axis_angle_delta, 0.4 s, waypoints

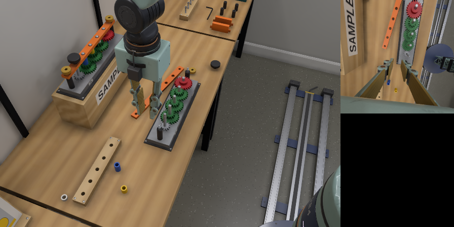R 663 -107 128, -1 3 -100, -100 4 1, 29. Camera 379 448 878, 22 -58 -78, -94 -35 0

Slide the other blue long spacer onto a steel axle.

position: 3.3 15.2 -5.5; rotation: -0.51 -0.21 0.83 2.4
